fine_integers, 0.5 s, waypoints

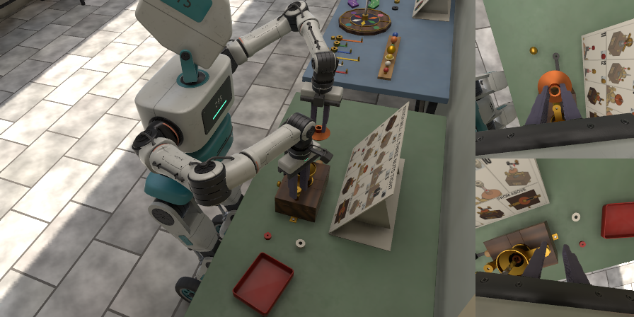R 445 -103 165, 0 0 -100, -43 -90 0, 36. L 433 175 189, 0 0 -100, 100 2 0, 25. Base. Camera 650 -856 1093, -33 62 -71, 92 39 -8
44468,-10313,16477,-30613,6867,-18,3594,43298,17547,18857,21992,22379,-15,2463,0,0,0

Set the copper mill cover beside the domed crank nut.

43148,-7319,17259,-26194,17226,38,3594,43411,28185,11183,22089,22323,91,1407,-3,4,3
